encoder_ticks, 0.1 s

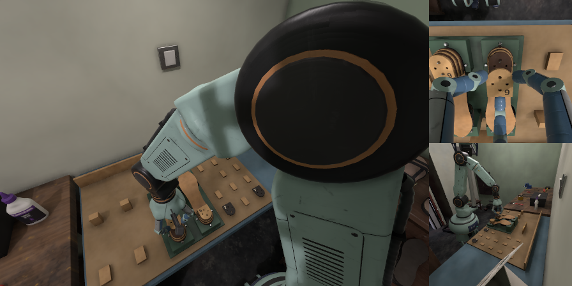R joints -24 8 127 -5 39 -32, 322 149 118, -1 0 -100, 51 86 0, 40, tips 0 -29 146, 24 14 146, -24 13 146. Torso joints 280. Base. Camera 43 167 676, 63 -38 -68, -52 -86 0
1773,2140,3489,1995,2487,1686,40,0,-29,146,24,14,146,-24,13,146,280,0,0,2048

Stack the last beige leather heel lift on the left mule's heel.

1773,2140,3489,1995,2487,1685,26,0,-24,145,17,8,143,-18,9,143,280,0,0,2048
